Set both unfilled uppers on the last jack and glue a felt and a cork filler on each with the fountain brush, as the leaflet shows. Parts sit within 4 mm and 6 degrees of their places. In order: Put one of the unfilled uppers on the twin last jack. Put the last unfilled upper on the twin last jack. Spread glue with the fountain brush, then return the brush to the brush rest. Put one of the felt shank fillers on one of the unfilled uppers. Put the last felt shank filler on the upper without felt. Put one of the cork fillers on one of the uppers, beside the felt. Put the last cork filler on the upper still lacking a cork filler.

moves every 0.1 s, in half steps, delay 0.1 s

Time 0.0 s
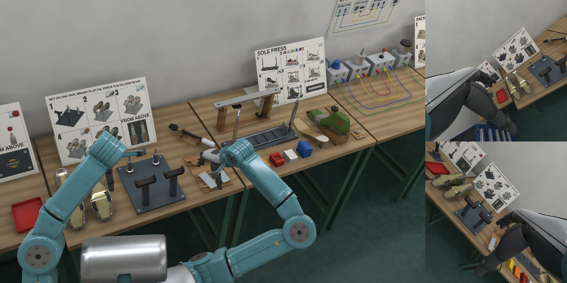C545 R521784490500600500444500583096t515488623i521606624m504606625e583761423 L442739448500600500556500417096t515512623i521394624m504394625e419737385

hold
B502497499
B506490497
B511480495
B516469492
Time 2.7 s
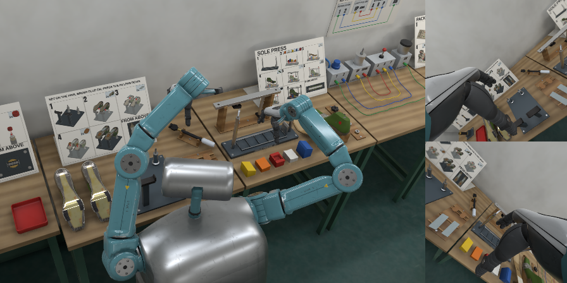C545 R577784550500600500455500589096t515488623i521606624m504606625e630761476 L493739518500600500545500411096t515512623i521394624m504394625e462737459

L494500504504494494500
L492500508504490490500
L490500510504486486500
L488498512506482482500
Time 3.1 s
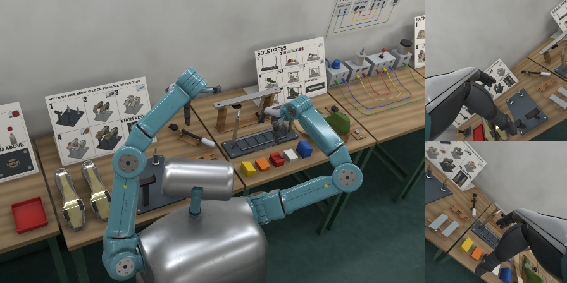C545 R577784551500600500455500589096t515488623i521606624m504606625e630761476 L492739519504600502549500413096t515512623i521394624m504394625e460737459

L484498514510480478500
L480498516509476474500
L476500520509472472500
L474500523509468468500
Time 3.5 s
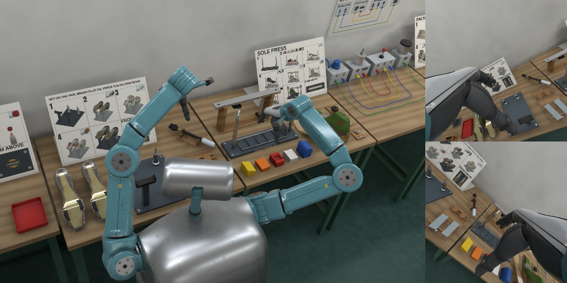C545 R577784551500600500455500589096t515488623i521606624m504606625e630761476 L489739523520598509561495421096t515512623i521394624m504394625e455738460

L470500523509466464500
L464502523509462462500
L460502525509458458500e450508499
L458504525509456456500
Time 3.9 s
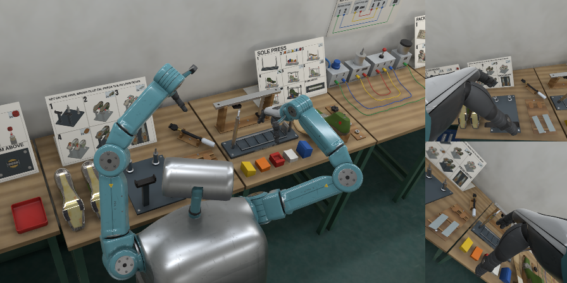C545 R577784551500600500455500589096t515488623i521606624m504606625e630761476 L484739528540588524577482438096t515512623i521394624m504394625e446740462

L454506523509452454500
L448510523507450450500
L444514523505448448500
L440516521503446446500
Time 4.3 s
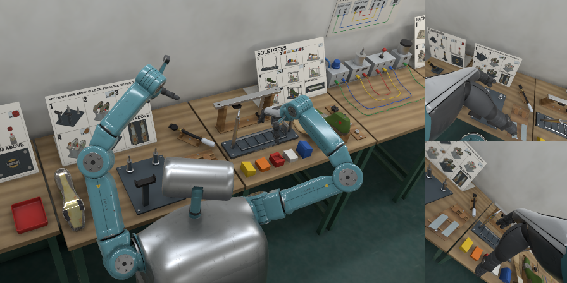C545 R577784551500600500455500589096t515488623i521606624m504606625e630761476 L475739534556569546583456465096t515512623i521394624m504394625e434743462

L438520517501442444500
L436526513499440442500e442528487
L434530511499440442500
L432536507497440442500
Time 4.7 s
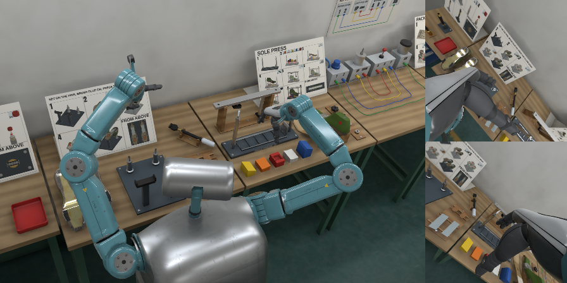C545 R577784551500600500455500589096t515488623i521606624m504606625e630761476 L462743539555545571565424497096t515512623i521394624m504394625e421749460

L432542503493438440500
L434546499491438438500
L436550493489438440500
L438554487487438440500
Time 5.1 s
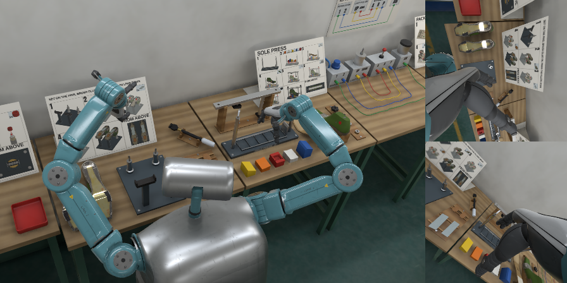C545 R577784551500600500455500589096t515488623i521606624m504606625e630761476 L446751541533528590521405522096t515512623i521394624m504394625e409758457

L444558483485438440500
L448560481483440442500
L454562477481440444500
L459564473481442444500
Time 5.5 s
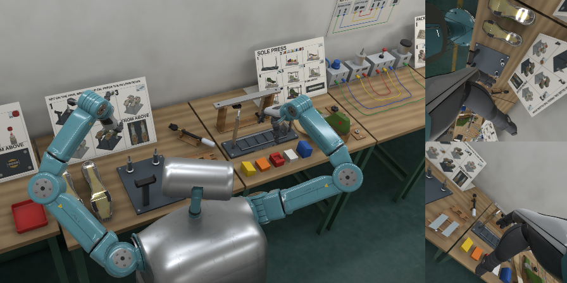C545 R577784551500600500455500589096t515488623i521606624m504606625e630761476 L433763538502530595467410529096t515512623i521394624m504394625e399766451

L463562469481444446500
L469560467479446448500
L475558466479448450500
L481556466479450452500
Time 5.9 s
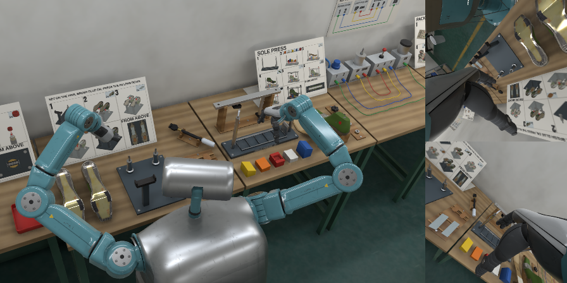C545 R577784551500600500455500589096t515488623i521606624m504606625e630761476 L424777531478548585425436517096t515512623i521394624m504394625e391774444

L485552466479452454500
L489548468479456458500
L493544468481460460500
L495540470481464464500
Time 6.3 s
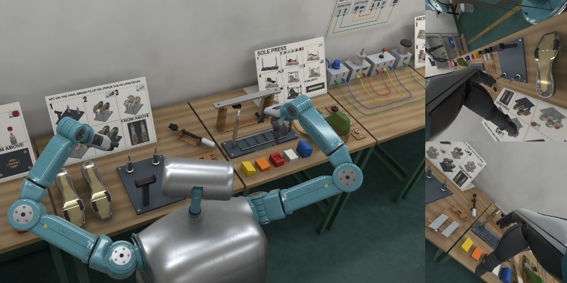C545 R577784551500600500455500589096t515488623i521606624m504606625e630761476 L420790524470568567406466493096t515512623i521394624m504394625e387781437

L497534472483466468500
L500530476483470470500
L502526478485474474500
L502522480488476478500
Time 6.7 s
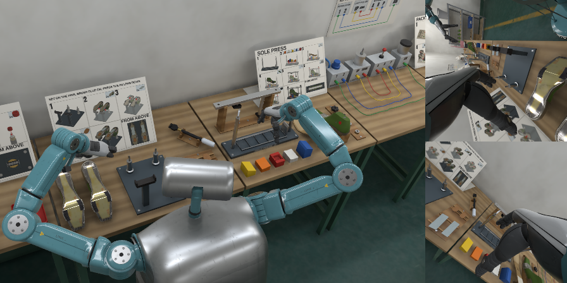C545 R577784551500600500455500589096t515488623i521606624m504606625e630761476 L419798517474583549405488471096t515512623i521394624m504394625e384785430

L502518484490480482500
L502514488492486486500
L502510490494490488500
L500506494496492492500
